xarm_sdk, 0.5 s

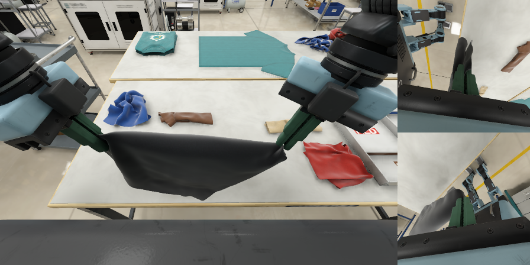R 319 -154 1136, -14 22 -96, -56 -82 -11, 3. L 317 173 1131, 0 -29 -96, 100 0 0, 3. Base. Head 0 52. Camera 162 0 1359, 62 0 -79, 0 -100 0
right.set_servo_cartesian([318.7, -153.9, 1135.6, -173.6, 13.8, -33.0])
right.set_gripper_position(19)
left.set_servo_cartesian([316.6, 173.4, 1130.5, -179.8, 17.0, 90.1])
left.set_gripper_position(20)
base.move(0.0, 0.0, 0.0)
head.move(0.0, 52.0)

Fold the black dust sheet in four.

right.set_servo_cartesian([327.3, -154.0, 1123.1, -173.5, 13.8, -33.5])
right.set_gripper_position(42)
left.set_servo_cartesian([324.5, 174.3, 1117.1, -180.4, 17.0, 89.9])
left.set_gripper_position(8)
base.move(0.0, -0.1, 0.0)
head.move(-0.1, 52.0)
